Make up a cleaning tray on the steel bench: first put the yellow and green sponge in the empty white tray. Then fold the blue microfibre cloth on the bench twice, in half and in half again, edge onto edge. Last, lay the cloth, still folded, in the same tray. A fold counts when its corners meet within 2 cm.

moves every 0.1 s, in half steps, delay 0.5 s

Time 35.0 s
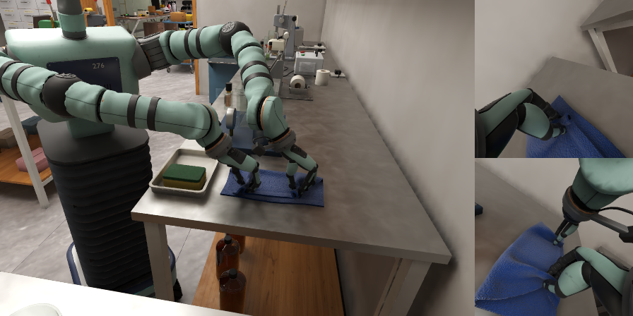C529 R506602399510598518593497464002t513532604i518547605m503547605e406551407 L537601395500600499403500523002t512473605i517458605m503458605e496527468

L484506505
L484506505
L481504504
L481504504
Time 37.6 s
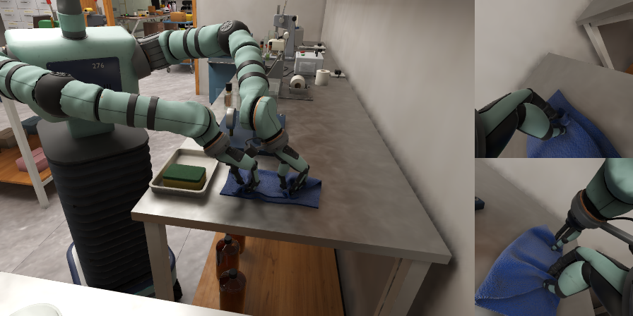C529 R506602399513599509593491464002t513532604i518547605m503547605e404549403 L532603396496600503402495521002t512473605i517458605m503458605e495527467

R491498501t499477501i500523501m500519500 L504500500t501518500i501476501m500473501
R491498501t500474501i500524500m501523500 L504500500t500522500i500475500m500477500
R492498502t500483500i500515500m501520499 L504500500t500521499i500474498m500479499
R491498501i500506499m501515498 L505502501t500515498i500480497m500483498
R491498501t500496500m500509499 L505500501t500510498i500484497m500486498
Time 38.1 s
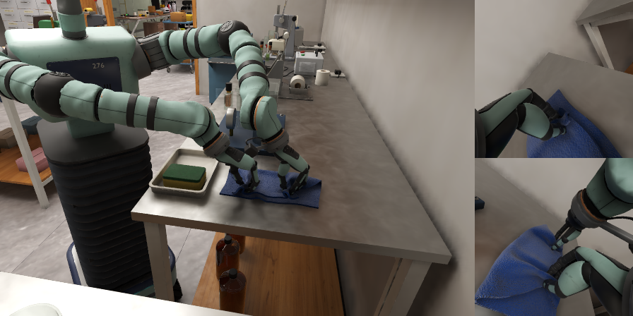C529 R505602399513599510593491464003t513532604i518548605m503548605e404549402 L532603396496600503402495521003t512473605i517457606m503457605e495527467

R492496502t500499500 L507500500i500490498m500491499
R492496502m500496501 L506500499t500498501i500502501m500500501
R490496503m500494501 L504498500t500490501i500510502m500506502
R491498501m500494501 L503500501t501485501i500514502m500508502
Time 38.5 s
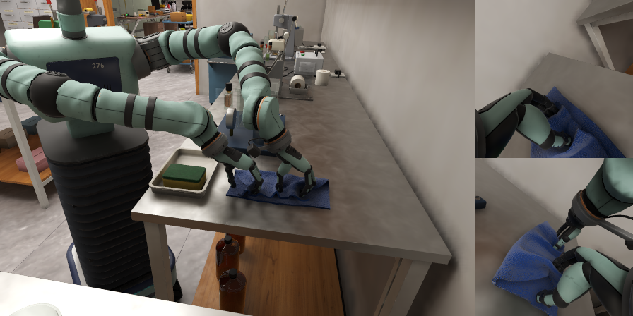C529 R504603399513599510593491464053t513508605i518572606m504575605e403549401 L534603395496600503402495521054t513495604i518428605m503428605e495528467

R491498501m500496500 L503502501t501487500
R492500502 L503502501t500490500i500508500m500505500
R492500502m499497500 L504502500i500506500m500504500
R491500501 L504502500t500498500m500504500
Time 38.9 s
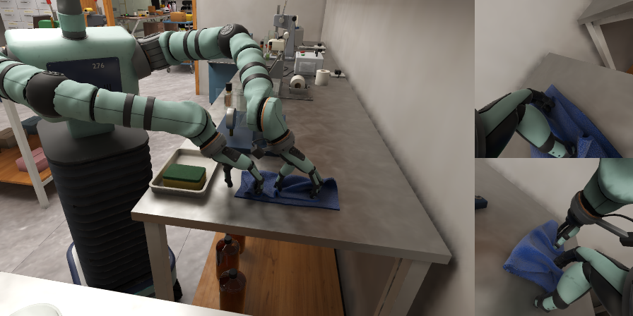C529 R503603400513599510593491464055t513506605i518572605m504577605e402548399 L535603395496600503402495521063t513498604i517423604m503423604e495529466

R491498501 L503502501i500504500m500504501
R491500501 L503502501
R491500501i499499501 L504502500i500502500m500502500
R492500502m500497500 L504502500t500499500m500501500
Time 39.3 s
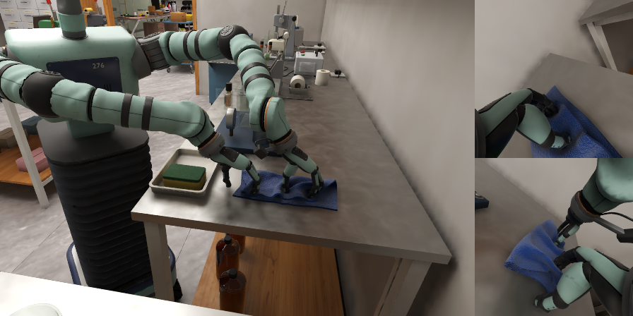C529 R503603400513599510593491464053t513507605i518572605m504573605e402548398 L537603395496600503402496521039t513484604i517434605m504431605e495530466

R492500502 L504502500
R491500501i500498500 L504502500
R491500501m500496500 L505502501i500499501m500499501
R491500501i500497500 L507502500m500499501
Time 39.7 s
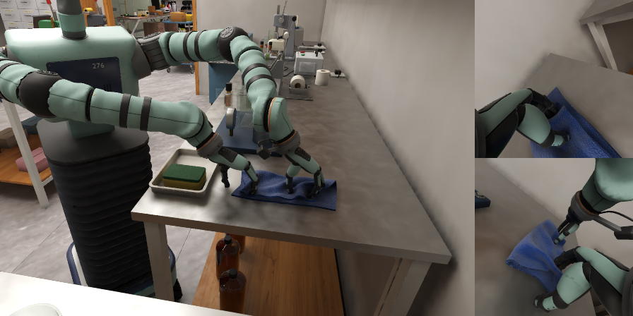C529 R501603400514599510593491464053t513507605i518572605m503573605e401547397 L539603394496600503402495521033t513484605i517440605m504437605e495531465

R492500502m500495500 L507502500
R494500501i500497500 Lt500497500m500499501
Li501496501
Ri500496499 Li501496501
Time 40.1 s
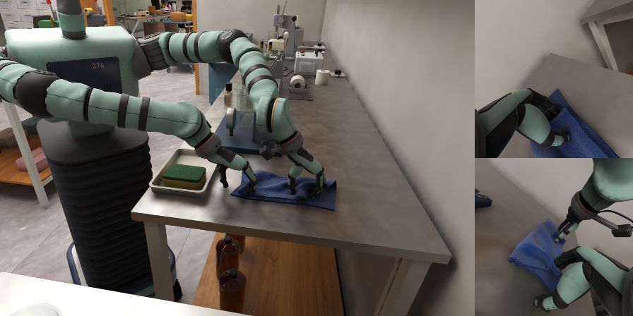C529 R501603400514599510593491464054t513507605i517573606m503573605e400547396 L540603394496600503402495521030t513484605i517443604m504440604e495532465

Rm500495499 Li500497501m500499501
R497496499500500500500i500496499m500494499 Lt500497500i500497501
R497486499
R497476499i500497500 Lt500496500
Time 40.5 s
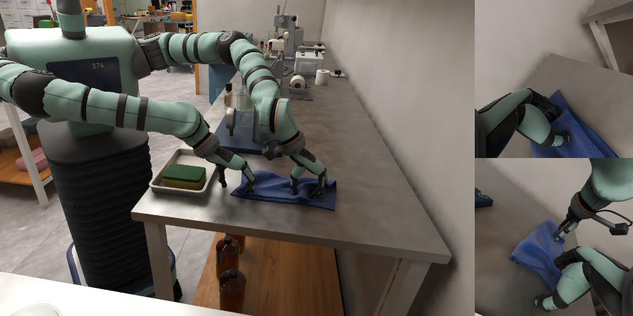C529 R500603400514599510593491464053t513507605i518572605m504573606e400547395 L541603394496600503402495521027t513484605i518446604m504442604e495533464

R504474495493502492500 Li500497501m500499501
R512476488485502483500i500500501m500502501 Li500498501
R513480487484502481500i500502501m500504501 Lt500497499
R513484487485502483500 Li500499500m500500501
R507490491489502490500i500502500
hold
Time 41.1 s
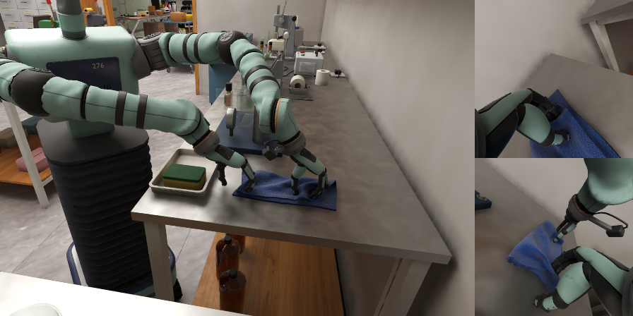C529 R500600399515599509593489464049t513507605i518569605m504568605e400544395 L541603394496600503402495521025t513482605i517446605m504442604e495533464

R498498501499500498500
hold
hold
hold
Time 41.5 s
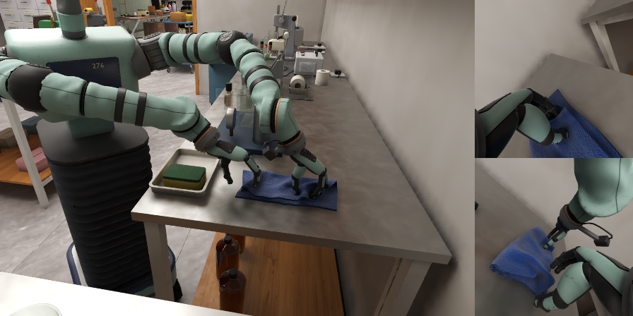C529 R504597396527596497590474465051t513507605i518571606m504571606e399543395 L541603394496600503402495521022t513479604i517446605m504443605e495533464

hold
hold
R497498499
hold
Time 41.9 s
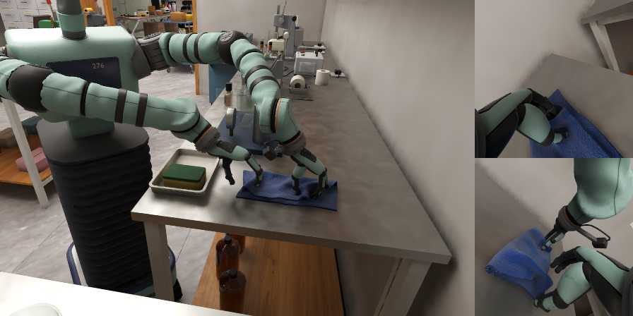C529 R504597396528596496590473465052t513507605i518572605m504571606e399544395 L541603394496600503402495521022t513479604i517446604m504443605e495533464

hold
R509494499
R523488496
R525492495
R520498495
R513504495
R503510493
R495514496
R491512496
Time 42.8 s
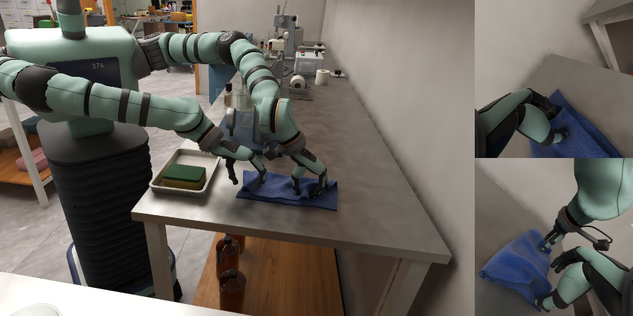C529 R509596395527596497590473465052t513507605i518572605m504571606e403545400 L541603394496600503402495521022t513479604i517446604m504443605e495533464

R491510496
R492510498
R493510500
R494508501
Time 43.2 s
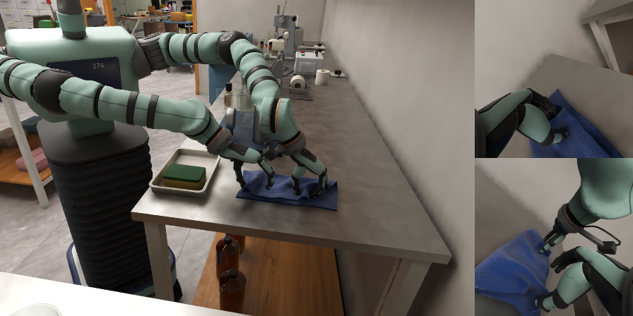C529 R511598394528596497590473465052t513507605i518572605m504571606e405549403 L541603394496600503402495521022t513479604i517446604m504443605e495533464

hold
hold
Rt499498500
Rt499497500
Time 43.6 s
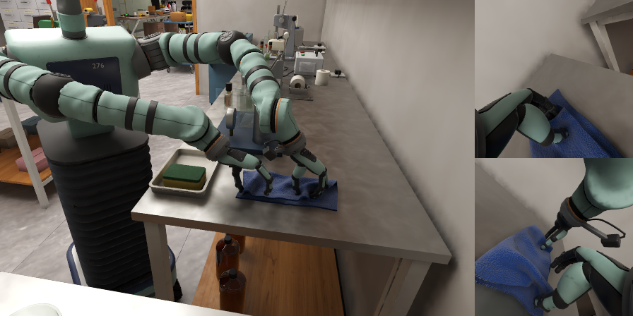C529 R510601393528596496590473465051t513507605i518572605m504571606e404550402 L541603394496600503402495521022t513479604i517446604m504443605e495533464

hold
R497504499t499496500 L501502502499506505500
R497506499 L502500503496510509500
Rt498496500 L502500503496510509500
Rt498495500 L503500501498510508500
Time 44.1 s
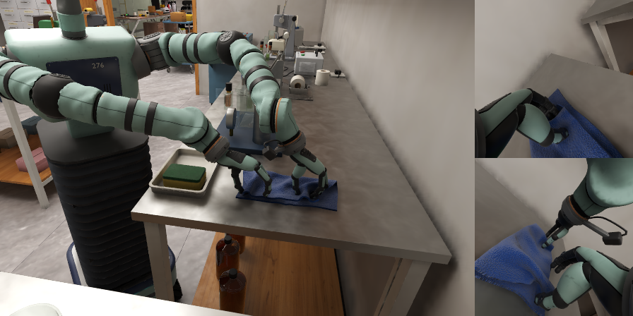C529 R510601393527596496590473465050t513509604i518572605m504571606e404550402 L541603394496600503402495521022t513479604i517446605m504443605e495533464

L506500499
Rt498494500 L508502498
L510502497
L510500497
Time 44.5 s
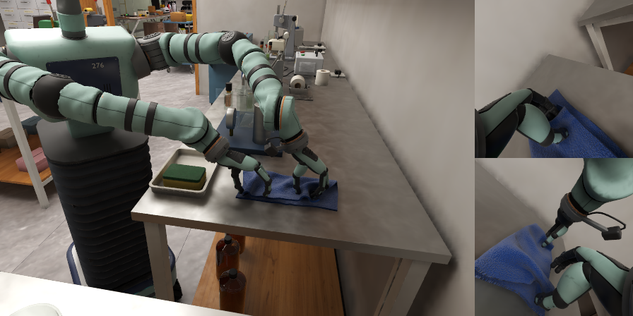C529 R510601393527596497590473465050t513509604i518572605m504571606e404550402 L542603394491600501404491527021t513479604i517446605m504444605e496534466

Rt498493500 L509502495
L511502496
Rt497493500 L511500496
Rt497492500 L511500496
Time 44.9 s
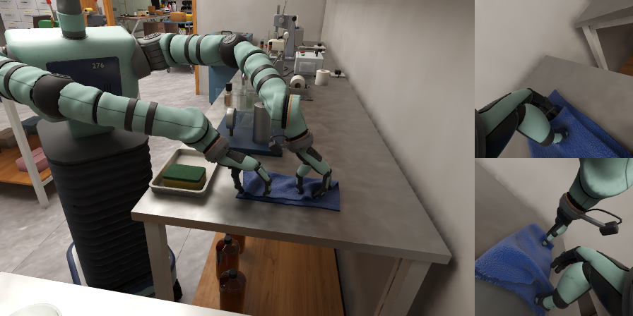C529 R510601393527596497590473465050t513509604i518572605m504571606e404550402 L544603393489599501405489529021t513479604i517446604m504444605e496536466

L511500496
L510500497
Rt497492499 L509500495
Rt497491499 L509500495
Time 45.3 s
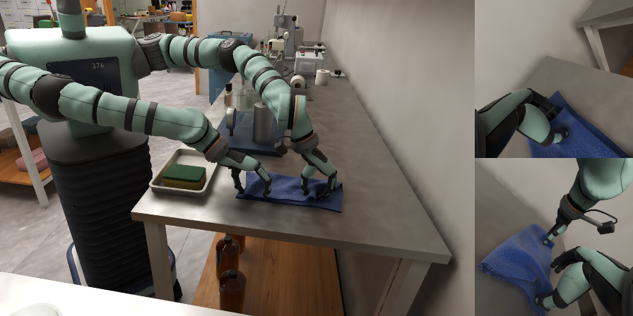C529 R510601393527596497590473465050t513509605i518572605m504571606e404550402 L546603392489599501405489529020t513479604i517447604m504445604e495539463

L510498497
L508498498
Rt497491499 L503500501
Rt497491499
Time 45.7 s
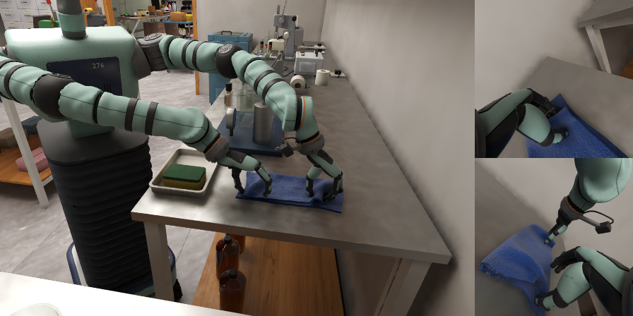C529 R510601393527596497590473465050t513508605i518572605m504571606e404550402 L549603391489599501405489529021t513479604i517447604m504443605e493542460

hold
Rt497490500
hold
L495494503t499505501i501492502m500494501
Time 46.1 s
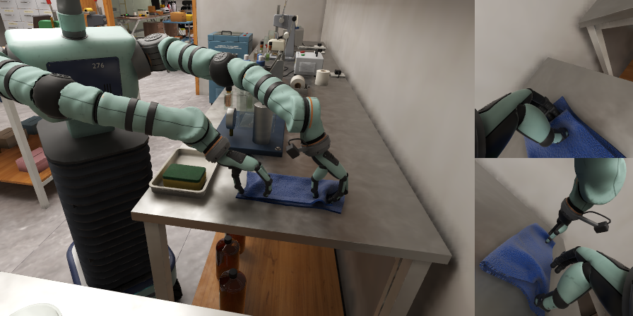C529 R510601393527596497590473465051t513508604i518572605m504571606e404550402 L551603390489599501405489529021t513479604i517447604m504443605e490546456

Rt497490499 L495488503t499515501i501481502m500484501
L494484501t500522501i500475501m500480501
L494484501t500519499i500480499m500481499
R496506500 L490486503501500502500t500511499m500489499
L489488504
L488490503501500502500
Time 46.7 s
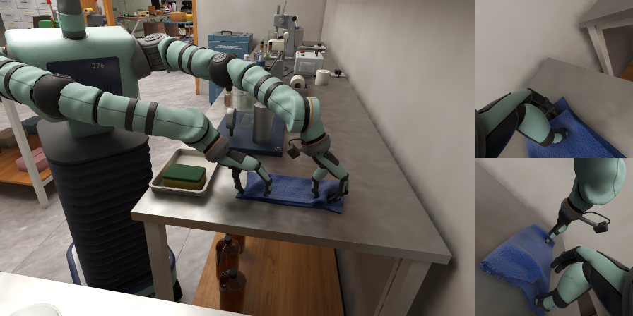C529 R510601393527596497590473465051t513507605i518572605m504571606e404550402 L551602390489599501405489529027t513481605i518443605m504441606e490545457

Rt498492499 L488490503
L488490503501500502500
Rt498493499 L489490502
Rt499494499 L489490502501500502500
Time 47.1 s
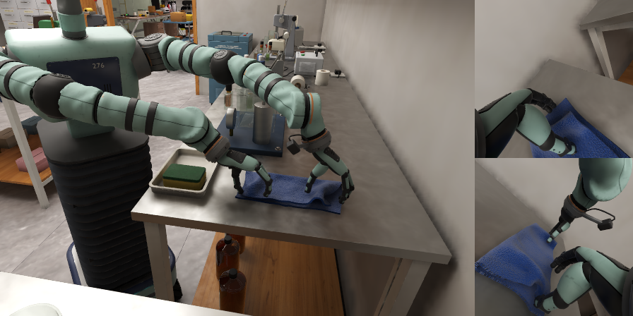C529 R510601393527596497590473465053t512506604i518572605m504571606e404550402 L551600390488599501405488529068t513501605i518420605m504420606e491543457

L488490503501498502500
Rt499495500 L488490503501498502500
Rt499496500 L488490503501500502500
Rt499497500 L489492502
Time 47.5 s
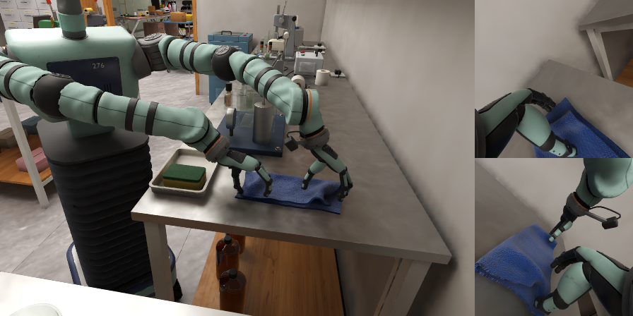C529 R510601393527596497590473465053t512506604i518572605m504571606e404550402 L549598390487599502405487529070t512502604i518420605m504420606e491542458

Rt500498500 L489492502501500502500
hold
Rt500499500
Rt500499500
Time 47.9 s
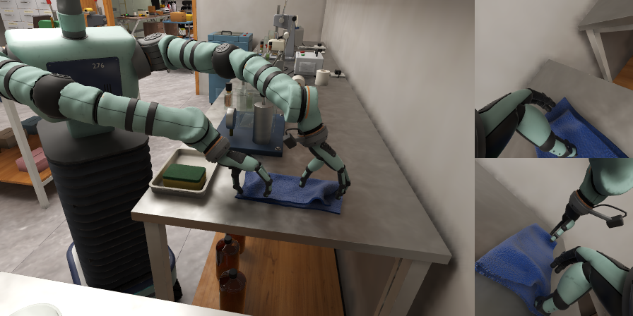C529 R510601393527596497590473465053t512506604i518572605m504571606e404550402 L547597390486599503405486528070t512502604i518420605m504420606e492540459

hold
Rt500500501
hold
hold
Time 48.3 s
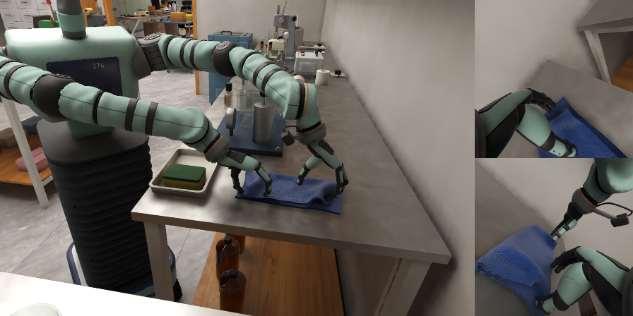C529 R510601393527596497590473465052t512507603i518572605m504571606e404550402 L546596390485599503405485528070t512502604i518420605m504420606e492539459

Rt500501500 L495500503
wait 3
Rt500499501 L491498501
L486498499498500501500
L483500499
L480500498
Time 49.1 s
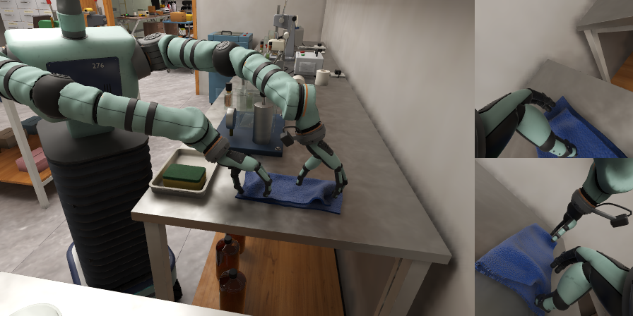C529 R510601393527596497590473465050t513508604i518572605m504571606e404550402 L546596390485599503405485528070t512502604i518420605m504420606e492539459

L481500500500498500500
Rt501498501 L482502501
L483502503
L483504503
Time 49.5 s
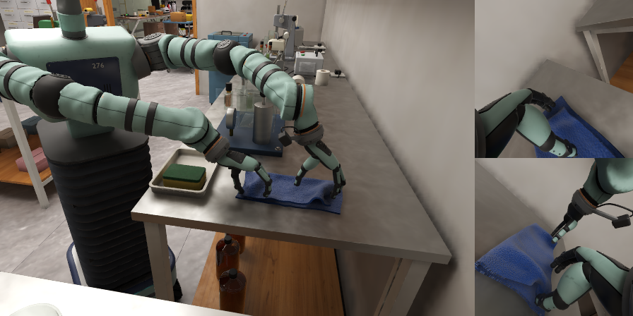C529 R510601393527596497590473465050t512509604i518572605m504571606e404550402 L544597389485599502405484528070t512502604i518420605m504420606e493538460

Rt501497500 L486506504
Rt501496500 L488508503
L489510502
L492510502e496502493
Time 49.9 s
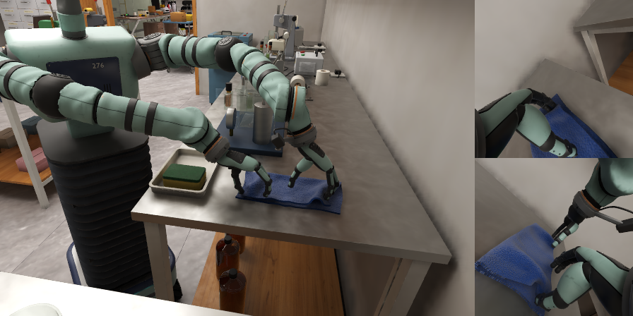C529 R510601393527596497590473465050t513509605i518572605m504571606e404550402 L541598389485599502405485527070t512502604i518420605m504420606e494536462

Rt500496500 L495504503
Rt500495500
hold
Rt500495499
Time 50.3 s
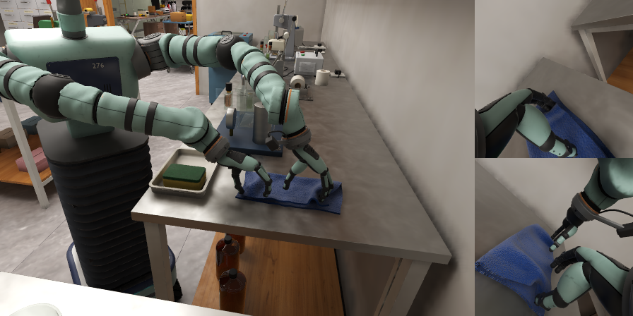C529 R510601393527596497590473465050t513509605i518572605m504571606e404550402 L538600390484599502405484528070t512502604i518420605m504420606e495536463

hold
Rt501494499
L497498499
hold
Lm499500499
hold
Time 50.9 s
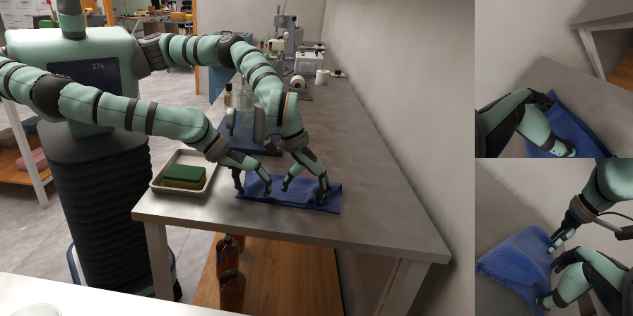C529 R510601393527596497590473465051t513508604i518572605m504571606e404550402 L538601390485599502405484528070t512502604i518419605m504419605e494535463

hold
Rt500496501 L498500501
L498502501501502502500
L503502501
L507500500m501499501
L509500499
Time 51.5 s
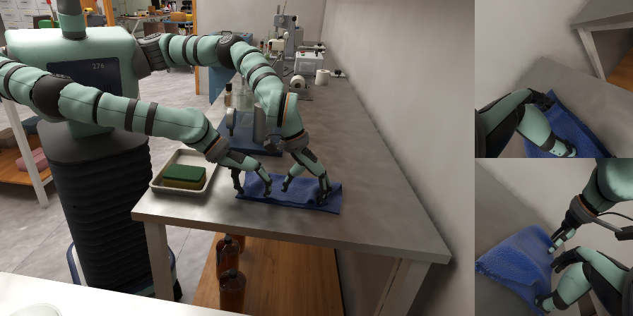C529 R510601393527596496590473465051t513508604i518572605m504571606e404550402 L538601389485599502405484528070t512502604i518419605m503419605e494535463

L508500498
L509498499
L511498498
L511500498i500498500
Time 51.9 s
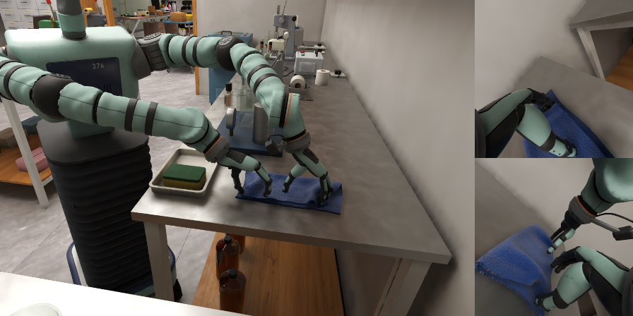C529 R510601393527596496590473465050t513508604i518572605m504571606e404550402 L539601389484599503405484528069t512502604i518420605m503420605e494537462

Rt500494500 L507500500m500497500
hold
Li500498500m499496500
L498500501m499496500
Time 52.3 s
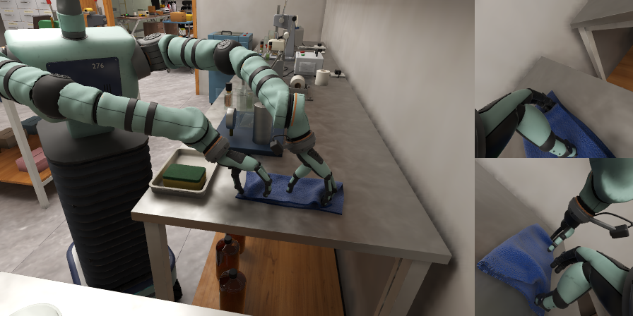C529 R510601393527596496590473465050t513509604i518572605m504571606e404550402 L542601389484599503406484528068t512502604i518420605m504421605e493539460

hold
Rt500493500 Lm499496500
L499498503
L503498501m500496500
Rt500493499 L507500500i500498500m500496500
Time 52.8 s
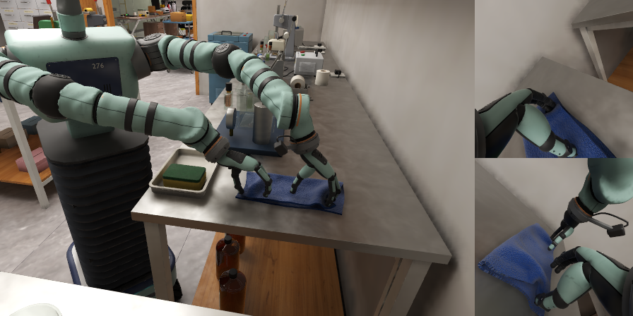C529 R510601393527596496590473465050t513508605i518572605m504571606e404550402 L543601388484599503405484528069t512502604i518420606m504421605e492541459

Rt500492499 L509498499
L509498499
L507500500
Rt500493500 L505500504i500498499e474526476
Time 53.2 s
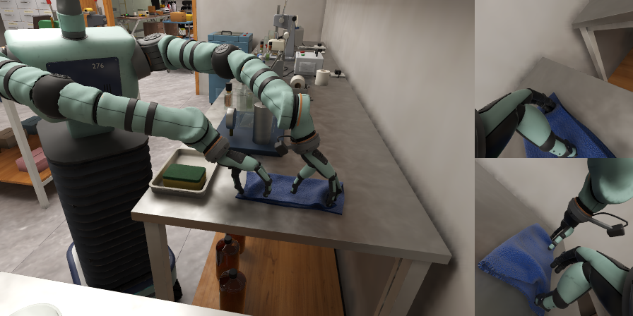C529 R510601393527596496590473465050t513508605i518572605m504571606e404550402 L544601388484599503406484528070t512502604i518420606m503419605e491542458

L500500504e484516489
Rt500494500 Le492508495
Le495506499
Rt501494500
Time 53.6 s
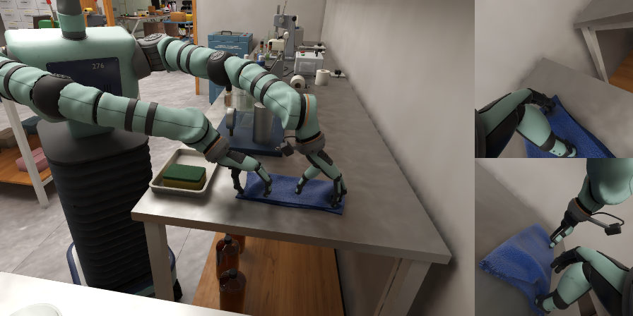C529 R510601393527596496590473465051t513508604i518572605m504571606e404550402 L546601387484599503406483528070t512502604i518420606m503419605e487546453

hold
R497502502t501495500 Lt500497500i500502500m500501500
R497486502 L496494505501498497500t500495500i500505500m500504500
R497470502t500495500 L495488503500498496500i500505500m500505500
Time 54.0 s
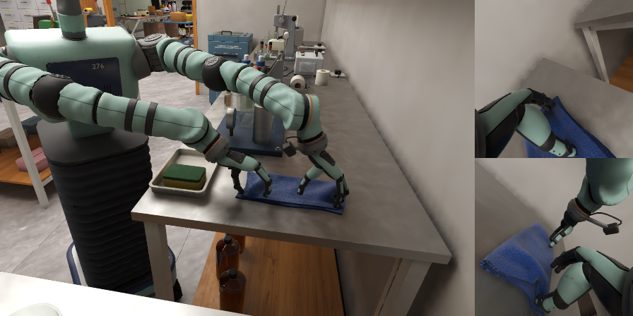C529 R510601393527596496590473465051t513508604i518572605m504571606e404550402 L547601387484599503406484528070t512502604i518419605m503419605e485548451

R491456501t500498500 L493482504499498494500t500495500i500505500m500505500
R484444500t499502501 L490478506499498494500t500498500i500502500m500501500
R468438498t499503501 L486476508499496491500t500494500i500504500m500502500
R455434494 L486476508499496491500t500499500i500501500m500501500
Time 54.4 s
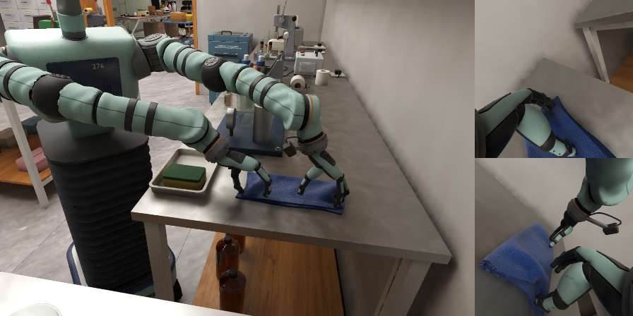C529 R510600393527596496590473465053t514506604i518572605m504571606e404549402 L547601387485599503405484528066t512499605i518421605m503421605e485548451

R443428490 L486480511500496493500t500495500i500504500m500503500
R435426488 L482486513499496494500t500501500i500501500m500502500
R427426490 L481488516500498496500m500501500
R424430494 L481490518501498497500i500499500
